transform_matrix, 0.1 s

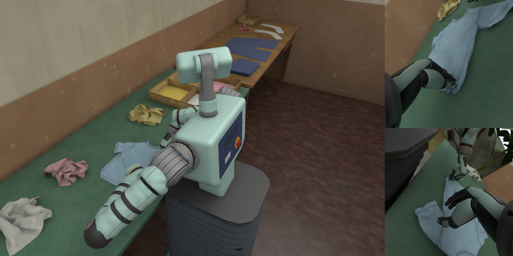R 290 -96 73, 0 0 -100, 32 95 0, 32, tips 13 17 104, 17 62 105, 4 61 105. L 328 116 19, 0 0 -100, -84 54 0, 0, tips 12 -36 105, 19 -43 106, 3 -41 106. Base. Camera -297 767 1016, 37 -71 -60, -88 -47 2
right matrix: -0.946 0.325 0.002 0.290 0.325 0.946 0.000 -0.096 -0.002 0.001 -1.000 0.073; gripper: 0.032; thumb: 0.013 0.017 0.104; index: 0.017 0.062 0.105; middle: 0.004 0.061 0.105
left matrix: -0.545 -0.839 0.001 0.328 -0.839 0.545 -0.005 0.116 0.003 -0.003 -1.000 0.019; gripper: 0.000; thumb: 0.012 -0.036 0.105; index: 0.019 -0.043 0.106; middle: 0.003 -0.041 0.106
base: 0.000 0.000 0.000

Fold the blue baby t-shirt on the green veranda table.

right matrix: -0.946 0.324 0.002 0.288 0.324 0.946 0.000 -0.098 -0.002 0.001 -1.000 0.065; index: 0.018 0.062 0.105
left matrix: -0.545 -0.839 0.001 0.328 -0.839 0.545 -0.006 0.116 0.004 -0.004 -1.000 0.019; thumb: 0.017 -0.069 0.089; index: 0.016 -0.021 0.095; middle: 0.005 -0.029 0.099
